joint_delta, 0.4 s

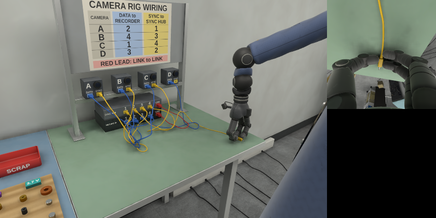R joints 102 59 -126 115 -67 -3 -138, 609 -415 804, -7 -1 -100, 20 -98 0, 8, tips 0 -18 159, 15 12 161, -15 14 161. Torso joints 706. Base. Camera 63 336 1296, 78 -50 -38, -53 -85 2

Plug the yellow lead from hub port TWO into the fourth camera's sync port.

R500500500500500500500492t500517491i500489493m500486493 B500500500
